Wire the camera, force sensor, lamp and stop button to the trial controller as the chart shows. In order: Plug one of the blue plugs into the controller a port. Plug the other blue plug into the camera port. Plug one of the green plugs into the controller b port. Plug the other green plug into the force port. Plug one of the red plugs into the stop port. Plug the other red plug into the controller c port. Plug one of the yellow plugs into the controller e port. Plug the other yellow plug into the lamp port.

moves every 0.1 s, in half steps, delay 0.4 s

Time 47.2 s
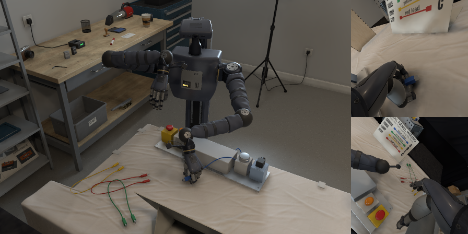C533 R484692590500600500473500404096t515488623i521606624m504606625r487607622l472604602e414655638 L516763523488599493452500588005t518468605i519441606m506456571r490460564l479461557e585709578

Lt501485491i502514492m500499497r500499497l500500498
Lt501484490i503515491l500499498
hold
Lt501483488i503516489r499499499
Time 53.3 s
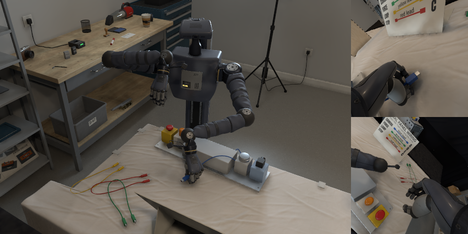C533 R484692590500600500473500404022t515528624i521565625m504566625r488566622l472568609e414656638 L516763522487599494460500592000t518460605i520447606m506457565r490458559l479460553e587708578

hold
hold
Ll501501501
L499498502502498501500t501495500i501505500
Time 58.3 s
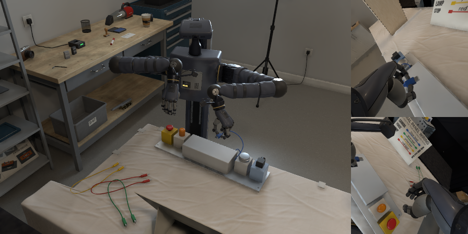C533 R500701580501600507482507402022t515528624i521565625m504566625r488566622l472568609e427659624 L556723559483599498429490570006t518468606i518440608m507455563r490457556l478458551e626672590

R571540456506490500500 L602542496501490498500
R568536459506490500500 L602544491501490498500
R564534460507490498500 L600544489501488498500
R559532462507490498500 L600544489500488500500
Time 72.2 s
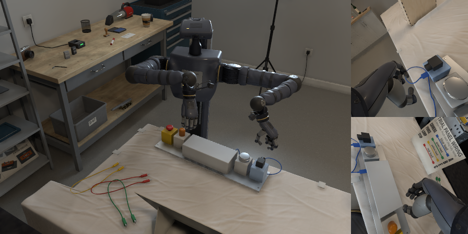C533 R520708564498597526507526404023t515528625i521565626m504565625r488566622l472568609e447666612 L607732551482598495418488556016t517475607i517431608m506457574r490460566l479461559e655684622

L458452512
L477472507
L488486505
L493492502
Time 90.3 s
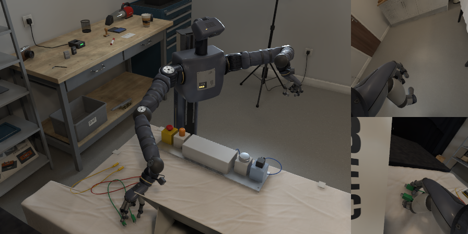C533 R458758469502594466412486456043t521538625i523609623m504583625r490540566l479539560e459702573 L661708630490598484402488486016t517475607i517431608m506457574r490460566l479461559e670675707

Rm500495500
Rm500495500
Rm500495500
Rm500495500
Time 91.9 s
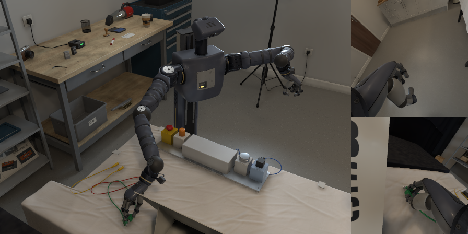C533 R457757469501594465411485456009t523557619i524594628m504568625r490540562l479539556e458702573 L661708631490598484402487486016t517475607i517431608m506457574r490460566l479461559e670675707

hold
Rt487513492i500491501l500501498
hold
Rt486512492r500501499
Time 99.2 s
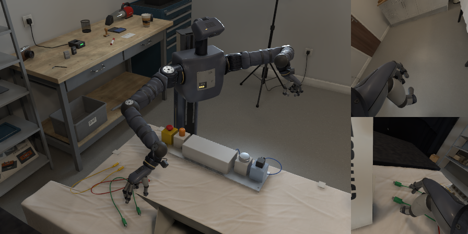C533 R460748484500594466410486460053t520524627i522599626m504586626r490540566l479539559e443697580 L661708630490598484402488486016t517475607i517431608m506457574r490460566l479461559e670675707

Ri500507498
Ri500504499
hold
Ri500498500
hold
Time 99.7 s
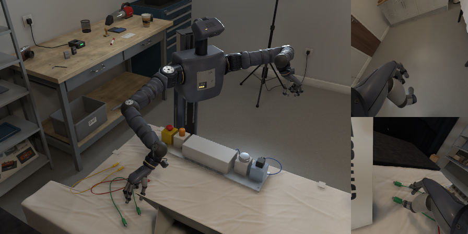C533 R460748484500594466410486460038t521538625i522599626m504583625r490540566l479539559e443697580 L661708630490598484402488486016t517475607i517431608m506457574r490460566l479461559e670675707

Ri500497501
Ri500493501
hold
Ri500498500
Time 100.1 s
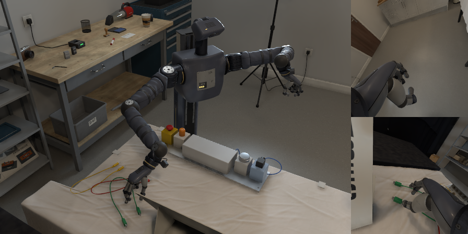C533 R460748484500594466410486460039t521539625i522601625m504583625r490540566l479539559e443697580 L661708630490598484402488486016t517475607i517431608m506457574r490460566l479461559e670675707

Ri500496500
Ri500495500
Ri500495500
Ri500498499
Ri500493500
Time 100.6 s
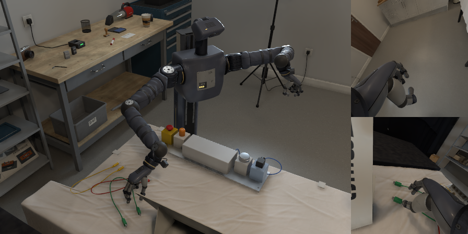C533 R460748484500594466410486460036t521539625i522595626m504583625r490540566l479539559e443697580 L661708630490598484402488486016t517475607i517431608m506457574r490460566l479461559e670675707

Ri500493500
Ri500492500
hold
Ri500497499
hold
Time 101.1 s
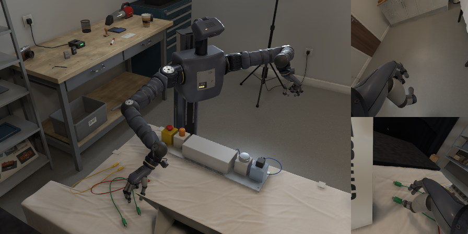C533 R460748484500594466410486460033t521539625i521590626m504583625r490540566l479539559e443697580 L661708630490598484402488486016t517475607i517431608m506457574r490460566l479461559e670675707

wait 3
R506512487
R512526477
R512534475501500498500
R509534480
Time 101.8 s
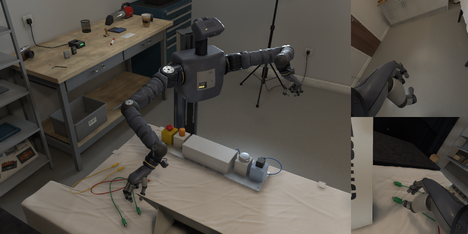C533 R460748484500594466410486460028t521539625i521580625m504583625r490540566l479539559e443697580 L661708630490598484402488486016t517475607i517431608m506457574r490460566l479461559e670675707

R504532489
R501528496
R500518500
hold
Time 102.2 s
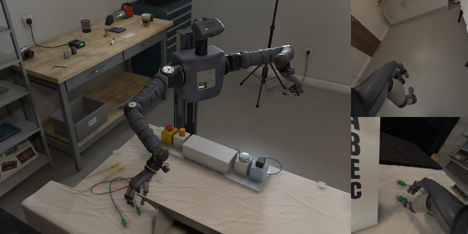C533 R461752480500594467410486460028t521539625i521580625m504583625r490540566l479539559e448699578 L661708630490598484402488486016t517475607i517431608m506457574r490460566l479461559e670675707

hold
hold
hold
Rt494503499i502497500m502496500
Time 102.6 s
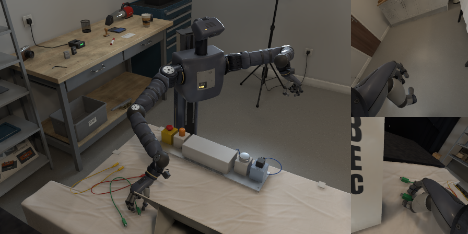C533 R462759478501594467409487460028t521539625i521580625m504583625r490540566l479539559e451702577 L661708630490598484402488486016t517475607i517431608m506457574r490460566l479461559e670675707

Rt494504499i502496500m502495500
Ri502496500m502495500
Ri501495500m501495500
Ri500495500m500495500
Ri500495500m500495500
R500500500i500495500m500495500
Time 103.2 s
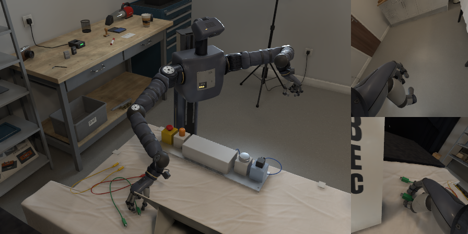C533 R462759478501594467409487460025t518540625i522579625m505581625r490540566l479539559e451702577 L661708630490598484402488486016t517475607i517431608m506457574r490460566l479461559e670675707

Ri500495500m500495500
Ri500495500m500495500
Rt500499500i500495500m500495500
Ri500501500m500495500
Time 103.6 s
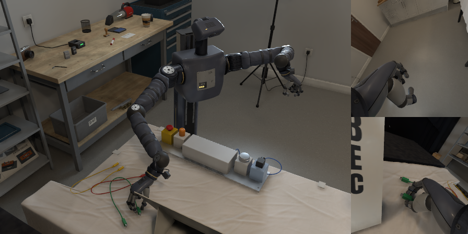C533 R462759478501594467409486460016t515543624i524572625m506574625r490540566l479539559e451702577 L661708630490598484402488486016t517475607i517431608m506457574r490460566l479461559e670675707

Rt501512496i499495499m500495498r500500499l500500499
Rt503526488i498489496m499490495r500500497l500500498
Rt505535481i498482494m499486493l501500497
Rt504532482i498482494m499485493r500500497
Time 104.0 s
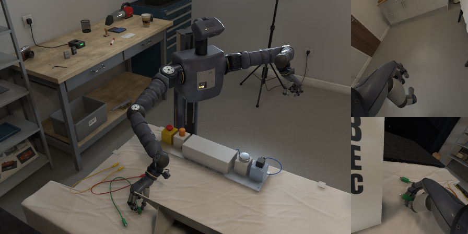C533 R462759478501594467409486460011t515542624i524567626m506569626r490540566l479539559e451702577 L661708630490598484402488486016t517475607i517431608m506457574r490460566l479461559e670675707

Rr500500497l501501497
Rr500500497
Rm500484494r500500497l500500498
Ri498482494r500500497l500500498
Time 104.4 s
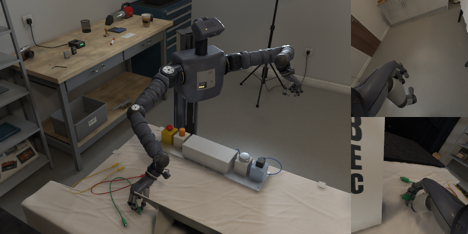C533 R462759478501594467409487460007t515545623i523567625m506567625r490540564l479539557e451702577 L661708630490598484402488486016t517475607i517431608m506457574r490460566l479461559e670675707

hold
hold
Rm498484493r500501498l500501498
Re501490496
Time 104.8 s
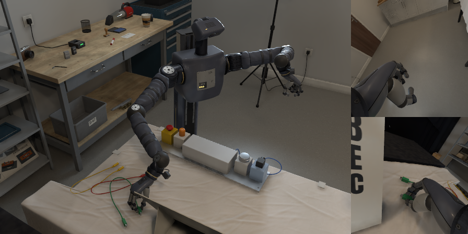C533 R462759478501594467409487460007t515545623i524567625m506567625r490540560l479540554e451702577 L661708630490598484402488486016t517475607i517431608m506457574r490460566l479461559e670675707

Re502480494
Rr499501499l500501499e502472494
Re505472491
Re504470495
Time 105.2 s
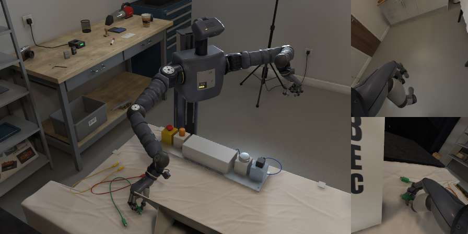C533 R462759478501594467409487460007t515545623i524567625m507567625r491540558l479540553e451702577 L661708630490598484402488486016t517475607i517431608m506457574r490460566l479461559e670675707

Rm500484493r500502499e507474492
Re509470492
Re511470491
Re514468490
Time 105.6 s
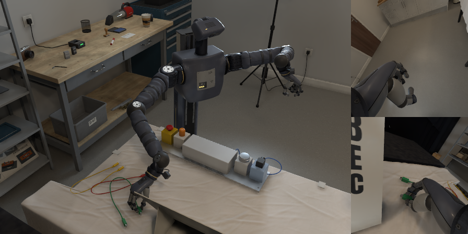C533 R462759478501594467409486460007t515545623i524567625m505567625r490541556l478542551e451697576 L661708630490598484402488486016t517475607i517431608m506457574r490460566l479461559e670675707

R502500501e513472492
Re515474494 Le500500500
hold
R500498500
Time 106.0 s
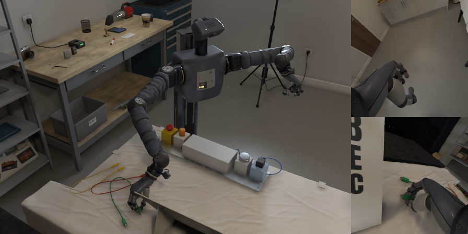C533 R462759478501594467409486460007t515545623i524567625m506567625r490543556l478542551e453690574 L661708630490598484402488486016t517475607i517431608m506457574r490460566l479461559e670675707

hold
hold
R500478500
R501456503
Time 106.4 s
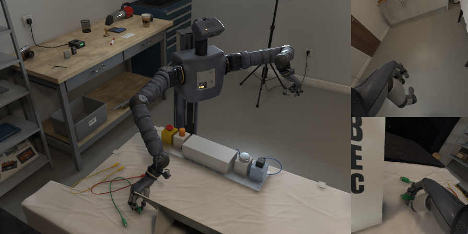C533 R462759478501594466409486460007t515545623i524567625m506567625r490543556l478542551e455685573 L661708630490598484402488486016t517475607i517431608m506457574r490460566l479461559e670675707

R513438513504504495500e480482508
R526434523510508489500e484474510
R541430535514512482500t506530483i497482494e489468509
R555428545516514478500
R559430553517516474500
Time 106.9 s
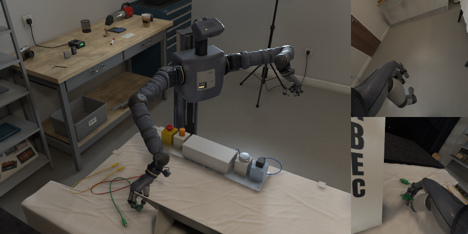C533 R462754478501594467409487460007t515545623i524567625m506567625r490543556l478542551e454683574 L661708630490598484402488486016t517475607i517431608m506457574r490460566l479461559e670675707

R560434555518518472500
R563442558516520471500
R566452562514520471500
R567462566514518471500
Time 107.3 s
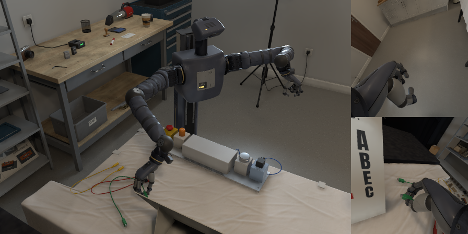C533 R471740486510596474406501467007t515545623i524567625m506567625r490543556l478542551e451677576 L661708630490598484402488486016t517475607i517431608m506457574r490460566l479461559e670675707

R566470568512518470500
R564480567510518470500
R561488564507518471500
R560494562507518473500e484498510
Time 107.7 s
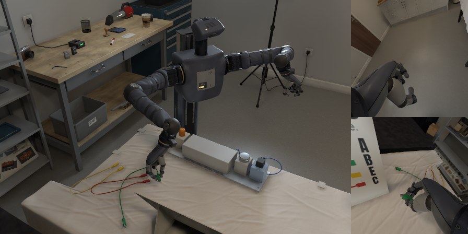C533 R485727498527595481405523481007t515545623i523567625m506567625r490543556l478542551e449673577 L661708630490598484402488486016t517475607i517431608m506457574r490460566l479461559e670675707

R558498561506518475500e487498508
R556500560504516474500e484502510
R554500560502516475500
R551500557502516475500
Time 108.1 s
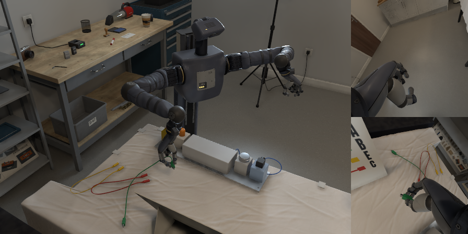C533 R499722512544588482410544495007t515545623i523567625m506567625r490543556l478542551e446672579 L661708630490598484402488486016t517475607i517431608m506457574r490460566l479461559e670675707

R552502555502514475500
R550500554501514477500
R550500554501514479500
R546502551498514480500
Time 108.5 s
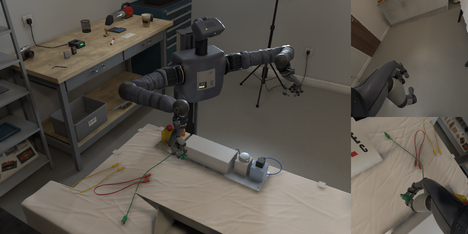C533 R512721524557579478420559507007t515545623i523567625m506567625r490543556l478542551e442673582 L661708630490598484402488486016t517475607i517431608m506457574r490460566l479461559e670675707

R545502548498514480500
R544502546498512480500
R542502545498512480500
R539500542497512482500e500498500
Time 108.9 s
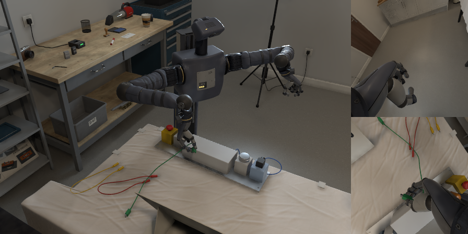C533 R521721534565571472430570514007t515545623i523567625m506567625r490543556l478542551e440674583 L661708630490598484402488486016t517475607i517431608m506457574r490460566l479461559e670675707

R538500540497512484500e505494497
R538500540497510484500t504530484e510496495
R538502540497510484500
R535502535496510486500
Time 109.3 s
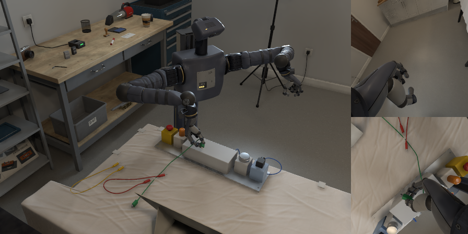C533 R533721545572559463444581520007t515545623i523567625m506567625r490543556l478542551e439676583 L661708630490598484402488486016t517475607i517431608m506457574r490460566l479461559e670675707

R534502532496510486500
R532502531496510486500
R531502533495510488500
R530502531495510488500t505531482
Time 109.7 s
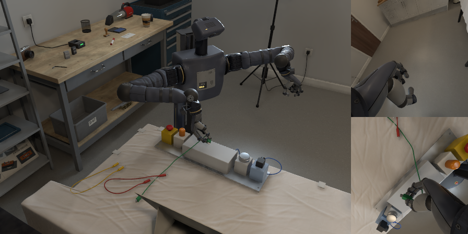C533 R541721553575549455456587522007t515546623i523567625m506567625r490543556l478542551e441675582 L661708630490598484402488486016t517475607i517431608m506457574r490460566l479461559e670675707

R529502528497508489500
R529500526497508491500
R529500526495508490500e533494483
R529504528495510490500e535492482
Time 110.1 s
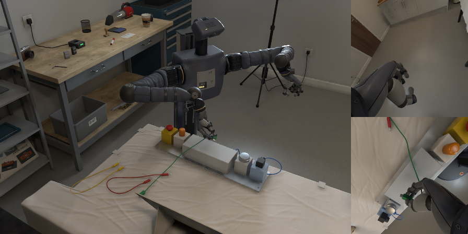C533 R548721560575540447466591522007t515546623i523567625m506567625r490543556l478542551e445675579 L661708630490598484402488486016t517475607i517431608m506457574r490460566l479461559e670675707

R529504528495510488500
R529506528495510490500
R529506528495510490500
R527508528493508489500
